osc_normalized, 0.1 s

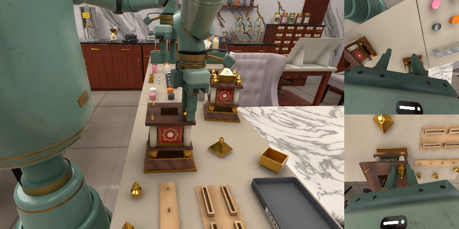R 400 -2 172, 0 0 -100, 19 -98 -1, 25. L 364 332 250, 0 0 -100, 57 82 0, 54. Base. Camera 325 -437 386, 7 89 -44, 100 -7 2

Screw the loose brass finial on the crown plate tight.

[-0.002, -0.001, 0.000, 0.000, 0.000, 0.000, 0.28, 0.000, 0.000, 0.000, 0.000, 0.000, 0.000, 0.03, 0.000, 0.000, 0.000]
